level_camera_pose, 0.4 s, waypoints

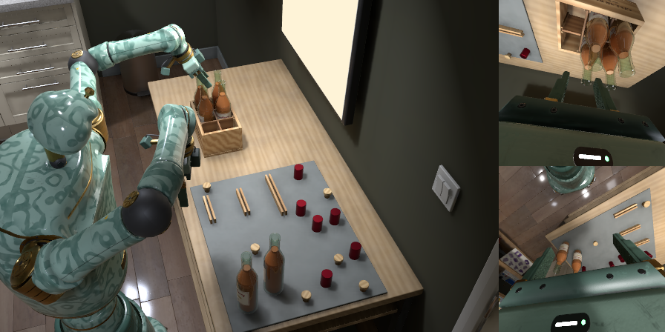R -176 980 949, 0 100 0, -2 0 100, 110. L -162 1061 1531, 48 87 14, -28 0 96, 46. Base. Camera 2161, -1 69 72, 100 1 0
R456745487500600500498500600110 L459765633548587514472500596046 B500500500

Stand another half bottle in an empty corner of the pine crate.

L470755612546588511476500597046
